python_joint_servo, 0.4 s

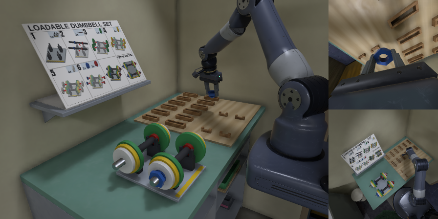R joints 32 47 75 -17 54 -98, 475 -338 144, -4 -24 -97, 97 -26 2, 46. Torso joints 550. Base. Camera 25 748 517, 53 -76 -37, -83 -56 -3
arm.servo_j([0.567, 0.817, 1.308, -0.294, 0.943, -1.706])
arm.gripper.move(0.046)
torso.move(0.550)
base.move(0.000, 0.000, 0.000)

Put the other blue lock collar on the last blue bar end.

arm.servo_j([0.429, 0.728, 1.447, -0.498, 0.905, -1.692])
arm.gripper.move(0.037)
